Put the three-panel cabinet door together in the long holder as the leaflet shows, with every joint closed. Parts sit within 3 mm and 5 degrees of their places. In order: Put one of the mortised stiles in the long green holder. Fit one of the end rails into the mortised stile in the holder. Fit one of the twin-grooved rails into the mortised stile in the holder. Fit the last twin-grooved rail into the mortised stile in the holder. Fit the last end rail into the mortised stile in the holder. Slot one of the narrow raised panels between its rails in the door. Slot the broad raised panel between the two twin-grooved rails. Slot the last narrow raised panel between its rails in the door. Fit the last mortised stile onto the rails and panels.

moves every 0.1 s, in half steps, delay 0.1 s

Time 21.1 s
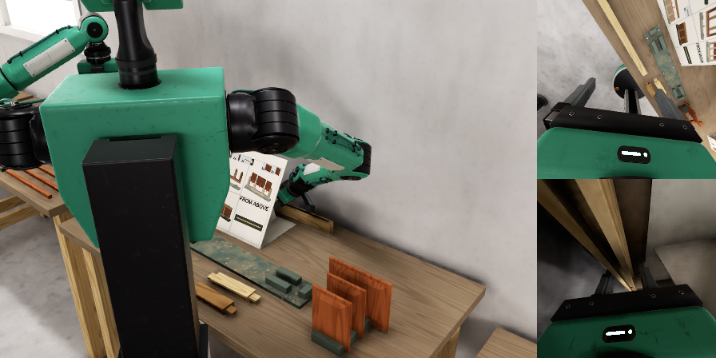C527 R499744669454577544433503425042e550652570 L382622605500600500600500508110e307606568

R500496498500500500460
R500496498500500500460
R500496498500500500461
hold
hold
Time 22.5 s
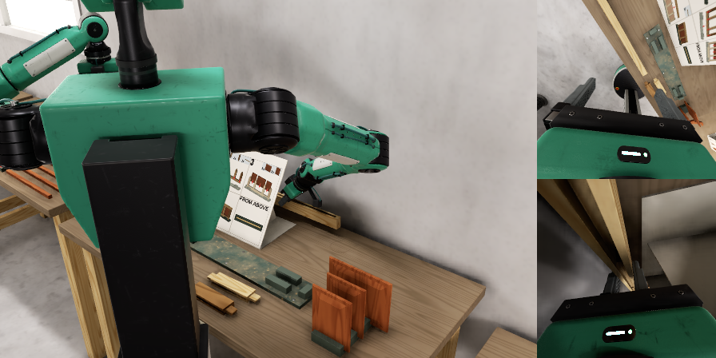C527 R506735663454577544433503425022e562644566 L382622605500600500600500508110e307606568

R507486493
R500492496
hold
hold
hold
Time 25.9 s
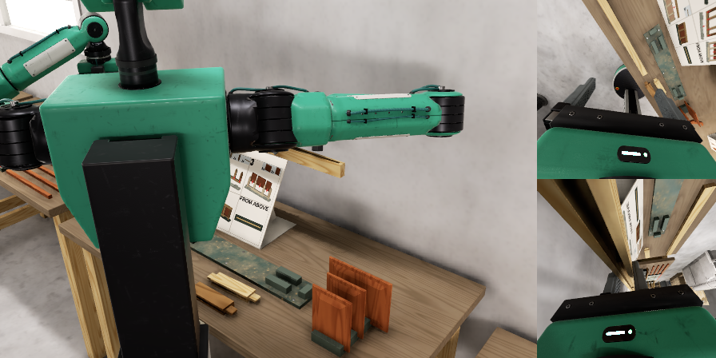C527 R497668617453577543433501426022e593608534 L382622605500600500600500508110e307606568

R436554432e489526523
R443568441e484532530
R452578450
R461586455
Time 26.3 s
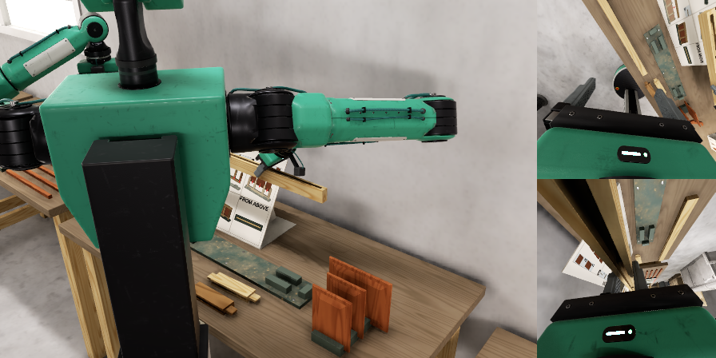C527 R485682604453577543433501425022e590615539 L382622605500600500600500508110e307606568

R467590458
R469592458
R467592460
R464590462
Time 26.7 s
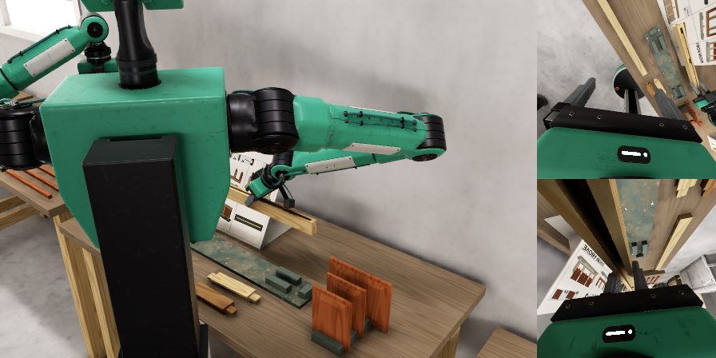C527 R478703596453577543433501425022e585629541 L382622605500600500600500508110e307606568

R468582466
R475570473e476572479
R481562478e478582451
R486562480500500500500e474588434
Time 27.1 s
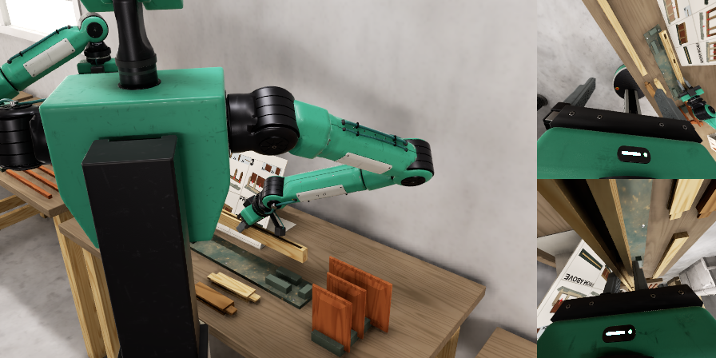C527 R472720590453577542434500425022e580645537 L382622606500600500600500508110e307606568

R490564485e470580434
R495554489e474558451
R499538494e481536470
R500520498e490518487
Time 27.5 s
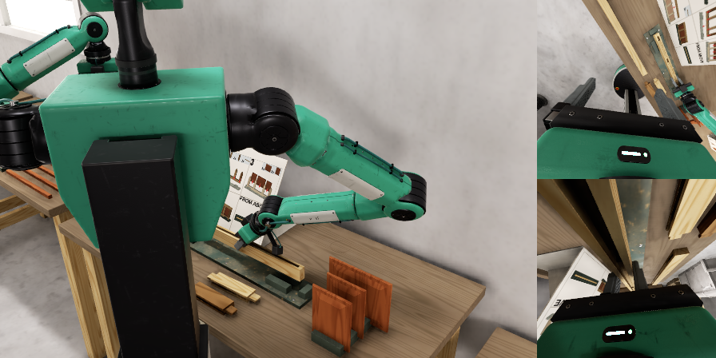C527 R470731588453577542434500425022e575656527 L382622605500600500600500508110e307606568

hold
hold
hold
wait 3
R500496500496500500500
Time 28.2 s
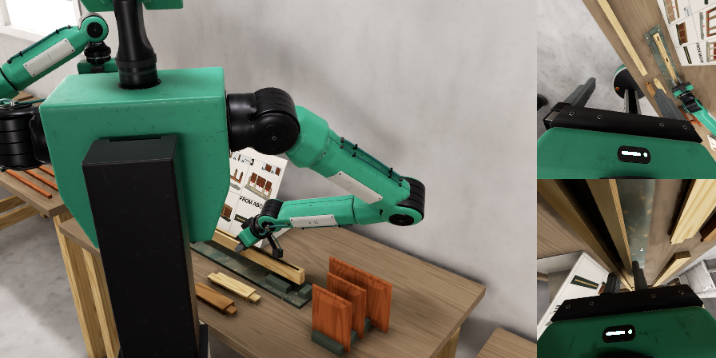C527 R471733588453577542434501425022e574659525 L382622605500600500600500508110e307606568

R500496500494500497500
R500506502496500498500
R498516500
R498522498500500500500
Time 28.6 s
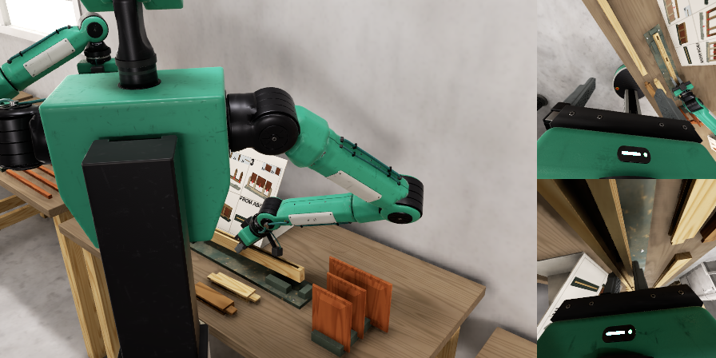C527 R470734589454579540434499425022e573659527 L382622605500600500600500508110e307606568

R500520498
R498516500
R498510502
R496506502
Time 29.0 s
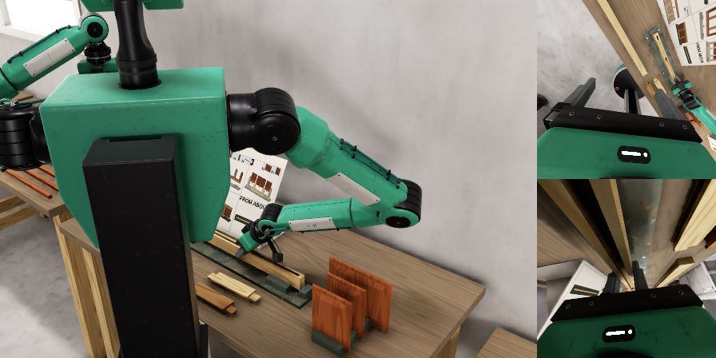C527 R471738589453579541434499425022e572661526 L382622605500600500600500508110e307606568

R496506503500500500500
R496508502502500500500
R496510502502500502500e491514491
R498510502502500502500e491516487
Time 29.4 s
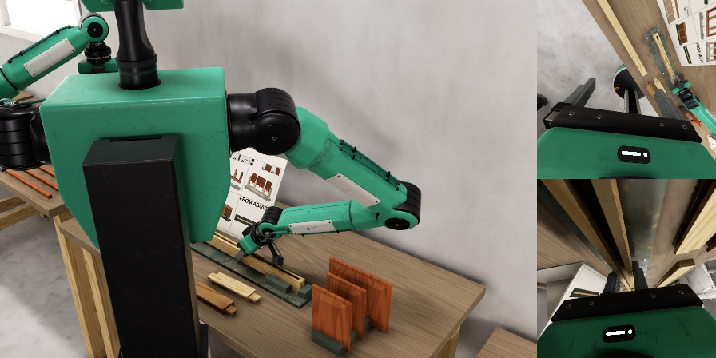C527 R471740589453578541434499425022e572661525 L382622605500600500600500508110e307606568

R498512500e491514487
hold
hold
hold
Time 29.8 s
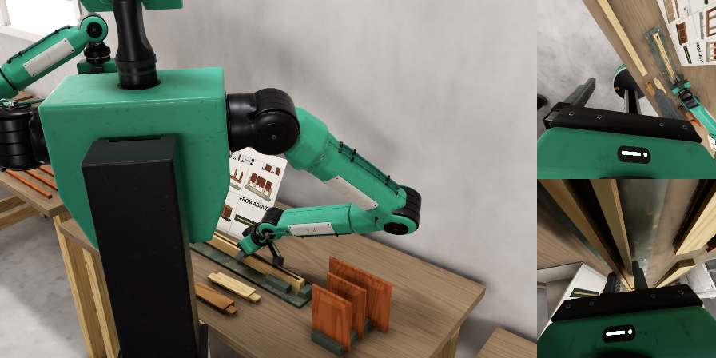C527 R471740589452577542434500425022e571663522 L382622605500600500600500508110e307606568

hold
R498508500
R498502500e495508491
R500498500e496510485
R500496498e495508487
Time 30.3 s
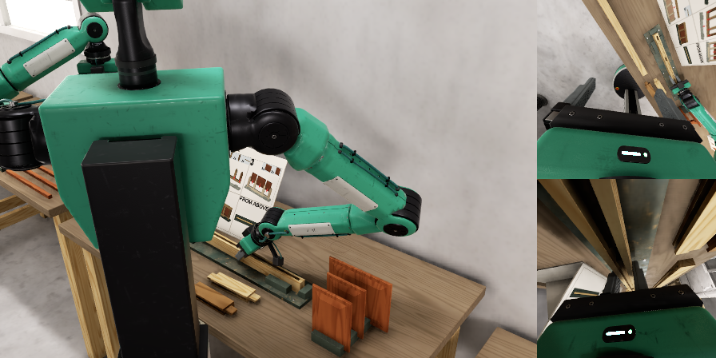C527 R471740589452577542434499425022e571664520 L382622606500600500600500508110e307607568

R502498498e495506491
R502500498e495506491
R502504498500500498500e493508493
R500506500500500498500e491510495
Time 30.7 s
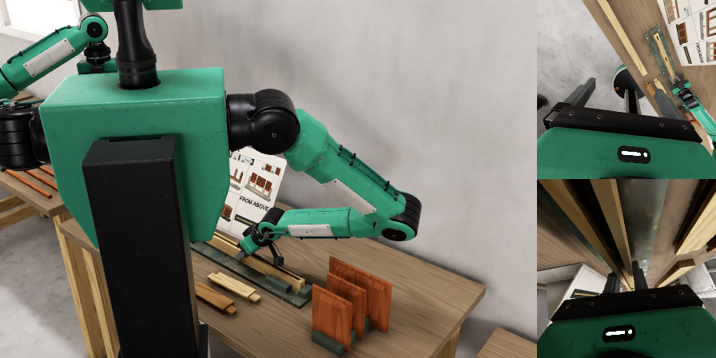C527 R471740589452578541434499425022e570665518 L382622605500600500600500508110e307607568

R500506500498500498500
R498506500
R500504500
hold
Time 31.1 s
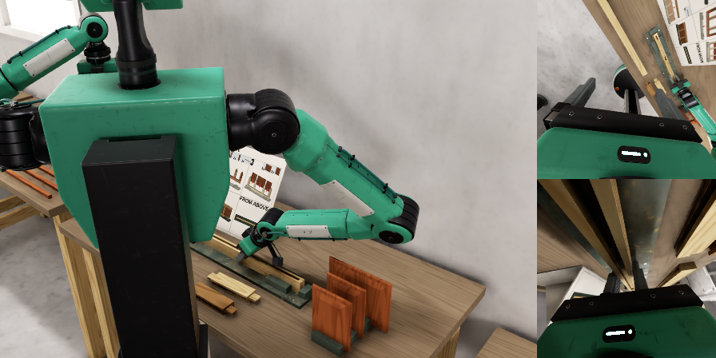C527 R471741589454579540434499425022e569667518 L382622605500600500600500508110e307606568

hold
hold
R500502498
hold
hold
R500498498
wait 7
R500498498500500500520
hold
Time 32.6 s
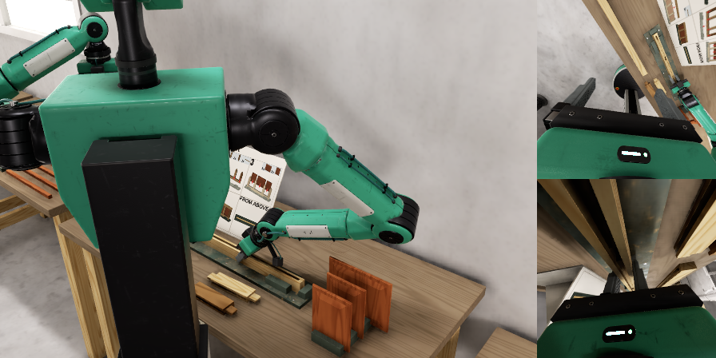C527 R471741589454579540434499425022e569667518 L382622605500600500600500508110e307606568

hold
hold
R503494494 L503504494500500500460
R514478486 L516524484498496498460e493490495
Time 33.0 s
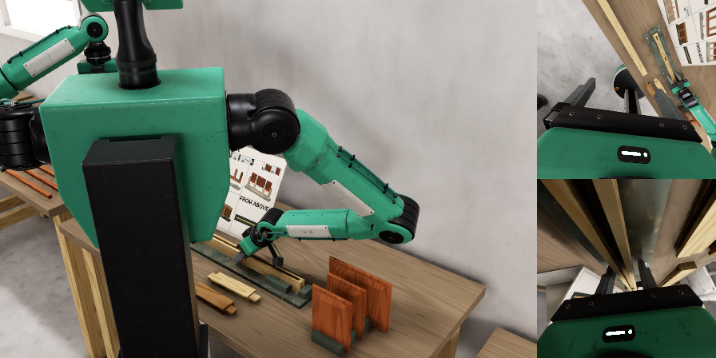C527 R471741589454579540434499425042e569666518 L382622605500600500600500508110e307607568

R529458477500498498500 L532546472494492497460e493476495
R545436477499488492500 L541562459492488497475e493470495
R552422486498476486500 L548574453491486495500e500492500
R554420502496470481500 L550582452489484493500e507528505
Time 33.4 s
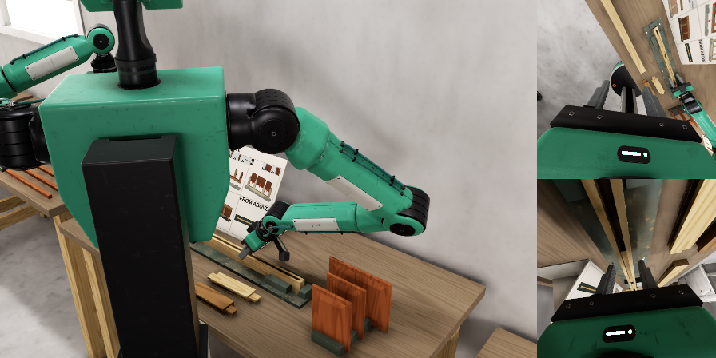C527 R477733585454580538436501423042e576658518 L388631600501600496599499514062e305602568

R552424518496470479500 L550584454487484492500e513550508
R549432532496470479500 L552584452487484492500e515554508
R546436540496468479500 L555582446487482492500e521554509
R545440542496468479500 L555580446487482492500e521556507
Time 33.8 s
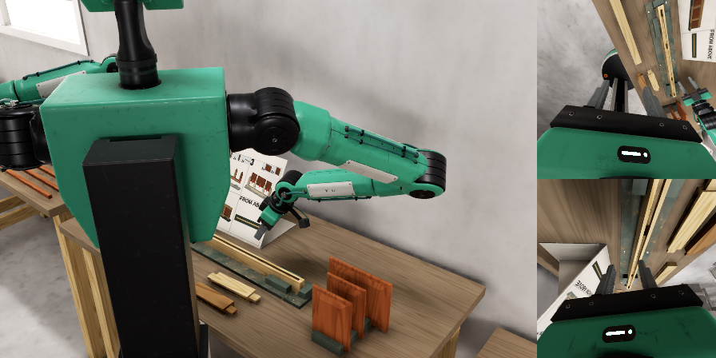C527 R489716590460588526458507410042e586637529 L401652589508599486596496527062e309613569

R544438539496468481500 L555578448487482492500
R544440539494470481500 L554578450487480492500
R543442541496470479500 L554580450487480490500e529578493
R545442542496470479500 L554580452487480490500e528582487
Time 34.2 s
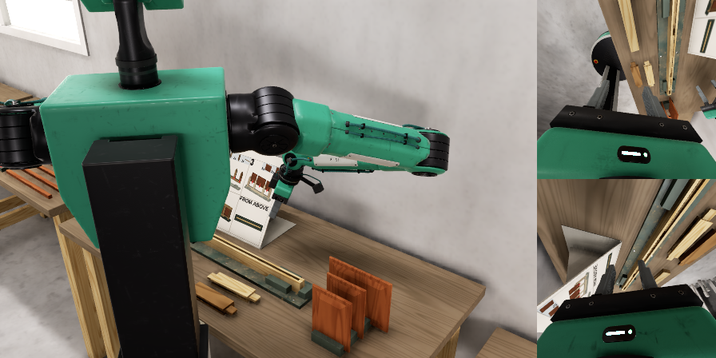C527 R499703599469594514481509402042e587629535 L413669578515596478591495541062e315628570

R545440542496470479500 L554580452487482492500
R545438542496470479500 L554578450487482492500
R547438544496468479500 L554578450487480490500
R549436544496470479500 L554578452487480490500
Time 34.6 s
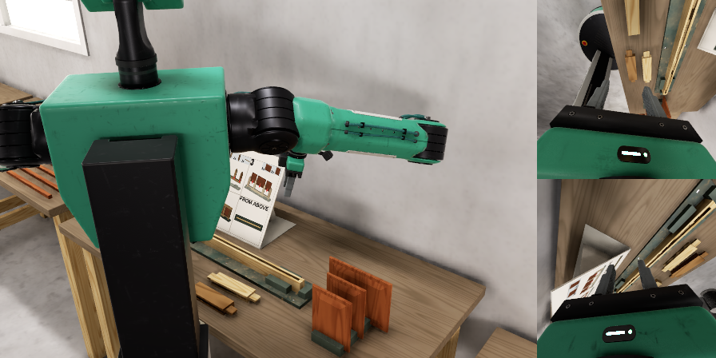C527 R510690608481598506505507400042e586625541 L425687568524592471584495554062e321643566

R549434544496470479500 L552578454487482492500
R551432546496472481500 L550582452487482492500
R549436546498474484500 L548582453489482493500
R538450535499480488500 L550582452489484493500e530558469
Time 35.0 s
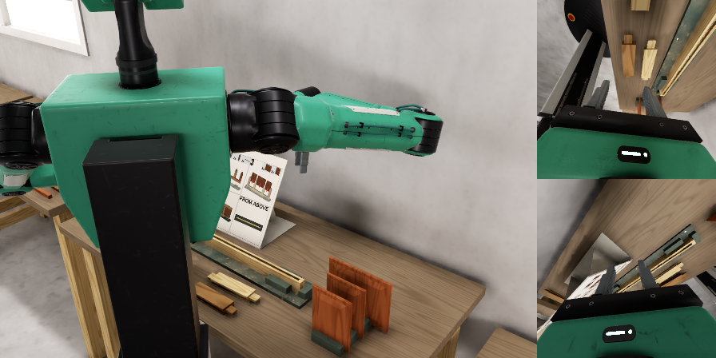C527 R520678617493600501525503403042e585623546 L436702559533588466576497565062e326654562

R523468523499488492500 L550582454489484493500e532554470
R511484509 L545584457491486495500
L538582464493488495500
R498496498500500498500 L525564477497492496500
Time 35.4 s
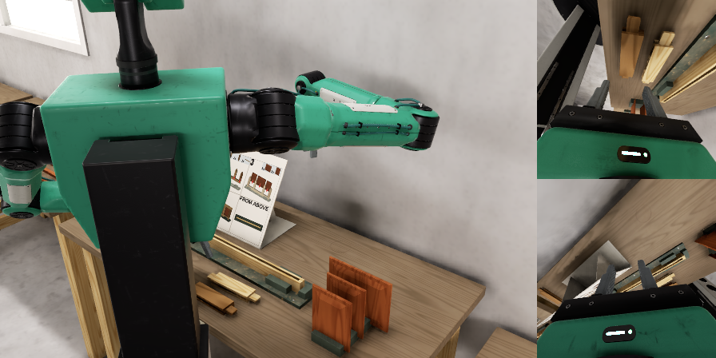C527 R526671623499600499535500406042e584621550 L446721550540584463568500573062e333666555

L509542489498496498500
L500520496
hold
hold
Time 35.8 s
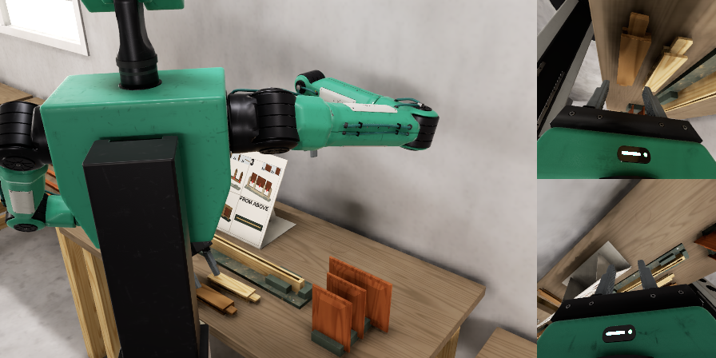C527 R526671623500600499535499406042e583621550 L450731547543582462565500576062e336672550

hold
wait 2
R497498496 L496496498
hold
hold
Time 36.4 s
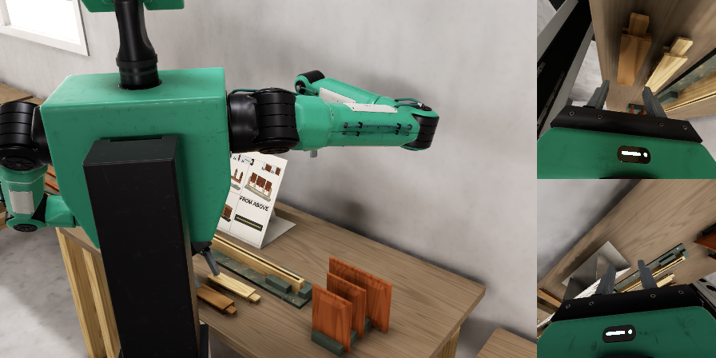C527 R526671623500600499535499406042e583621550 L450731547543582462565500576062e336672550

R498498498
hold
hold
R498498498
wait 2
L498524498
L498548496
L500554496
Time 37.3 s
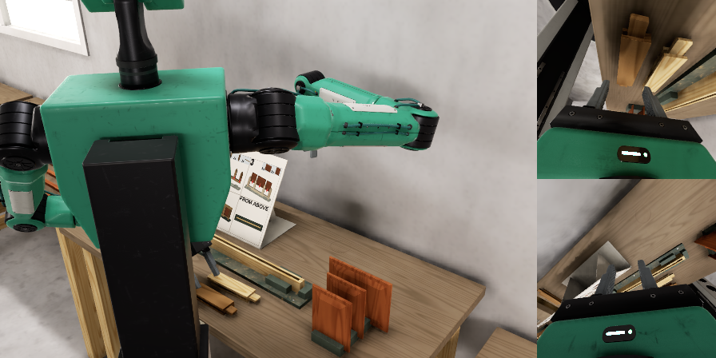C527 R526671623500600499535499406042e583621550 L450735547543582462565500576062e337673548

L500548498e513510493
L498542498e509506495
L496532498e507506495
L498516498
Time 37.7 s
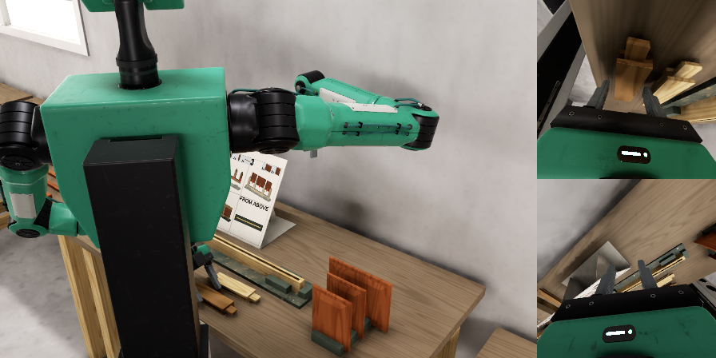C527 R526671623500600499535499406042e583621550 L450744546543582462565500576062e338675547

L498504498
hold
hold
L498498498500500500460
L498498498500500500460
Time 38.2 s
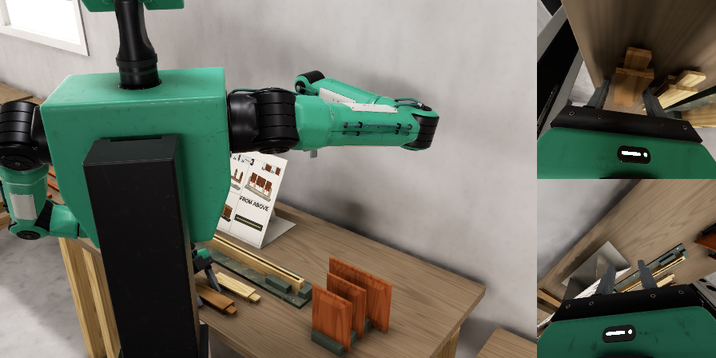C527 R526671623500600499535499406042e583621550 L450746546543582462565500576062e339676547

L500498500500500500460
L500500500500500500460
L498500498500500498490
L498500498502500498490
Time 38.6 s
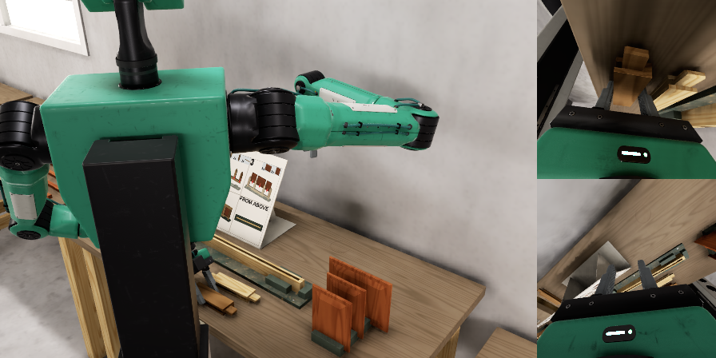C527 R526671623500600499535499406042e583621550 L450746546543582462565500576043e339676547

L498500498500500500490
hold
hold
hold
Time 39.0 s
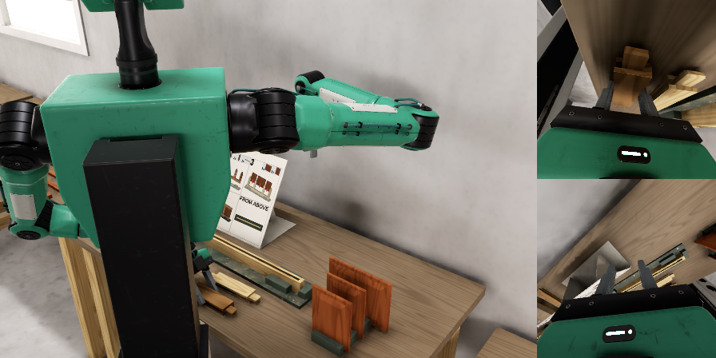C527 R526671623500600499535499406042e583621550 L450746546543582462565500576043e339676547

hold
Le502510486
Le505528456
Le510542435
Le514544429
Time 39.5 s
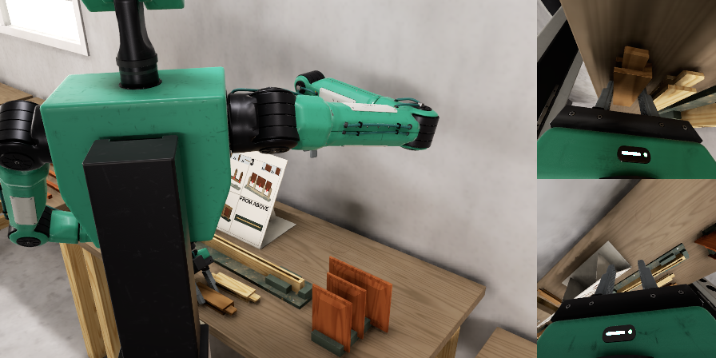C527 R526671623500600499535499406042e583621550 L450746547543582462565500576043e339678542

Le521542428
Le527538429
Le531536429
Le537534428
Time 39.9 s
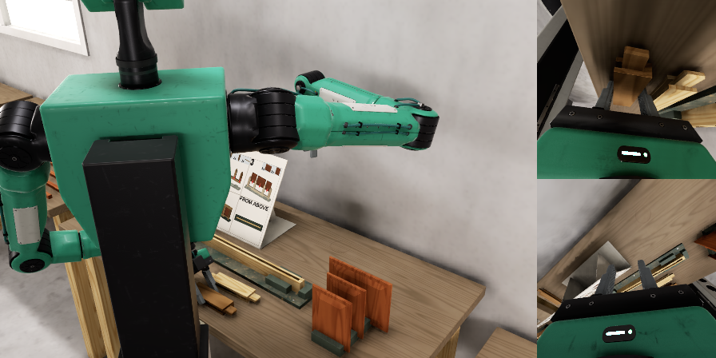C527 R526671623500600499535499406042e583621550 L450746546543582462565500576043e345689523

Le541530428
Le546528431
L500494498e548522437
L502472498502500500500e531512463
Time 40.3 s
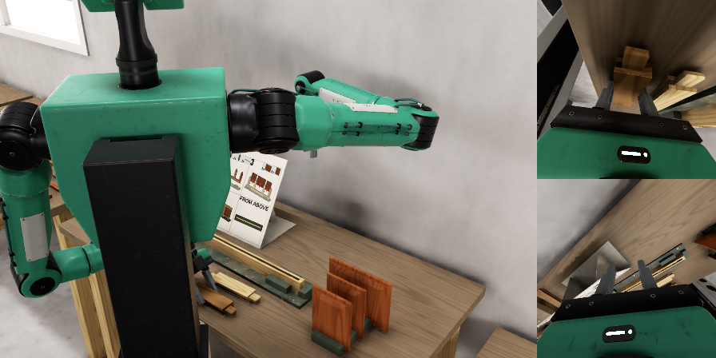C527 R526671623500600499535499406042e583621550 L450746546543582462565500576043e354695508

L506448499508504501500
L516446502516510500500
L528456503524518501500
L534466502528522501500
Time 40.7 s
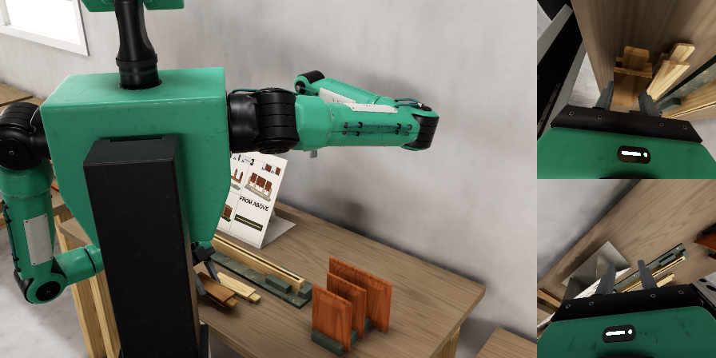C527 R526671623500600499535499406042e583621550 L453736547540586469571492570043e356695509

L534472504530522502500
L534474504530520502500
L534476502530520502500
L534478502530522502500
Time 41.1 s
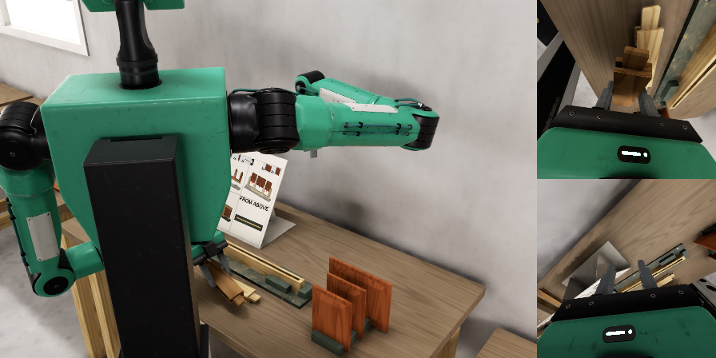C527 R526671623500600499535499406042e583621550 L460731548535592481580481557043e359695513

L534480502528522501500
L532480502528520501500
L532480502530520502500
L532480504530520502500
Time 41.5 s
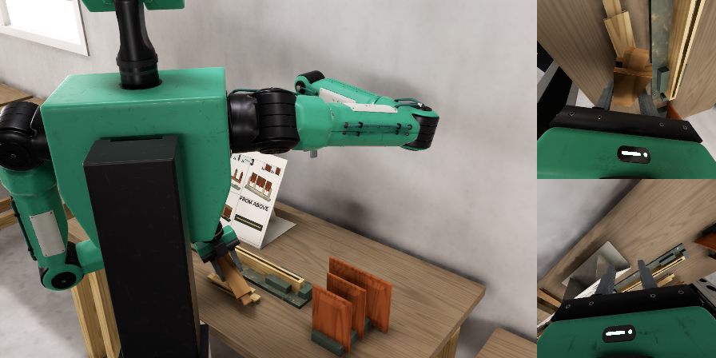C527 R526671623500600499535499406042e583621550 L468727549532595498589471536043e365694520

L532482504530522502500
L532482504530522502500e520492533
L532480502530520502500e520490533
L532480502528520501500
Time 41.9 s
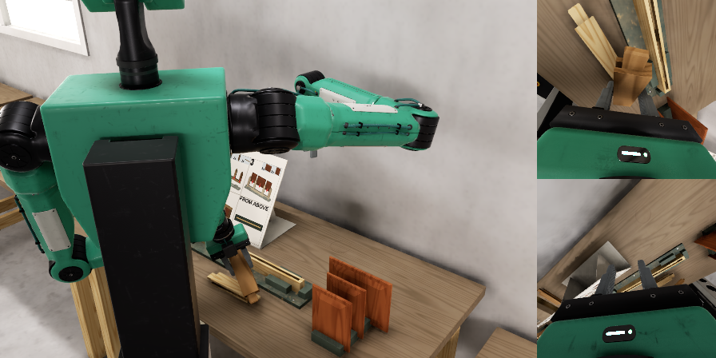C527 R526671623500600499535499406042e583621550 L475724550531594512593467517043e368693524

L532480502528522501500
L532482504530522502500
L532480504530520502500
L532476502530520502500
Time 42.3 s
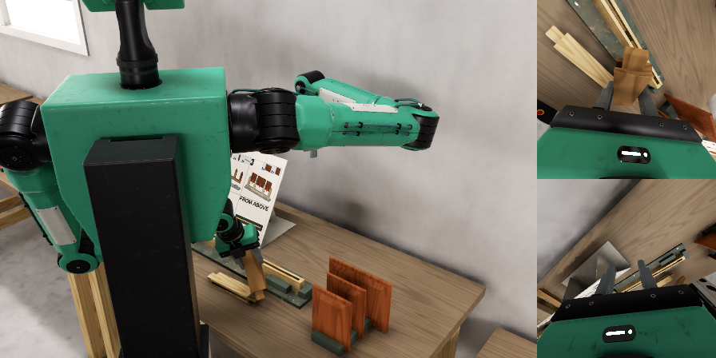C527 R526671623500600499535499406042e583621550 L483719551534589530594467492043e374690531

L532476502530520502500e524486531
L534476502530522502500
L534478502528522501500
L534476502528520501500
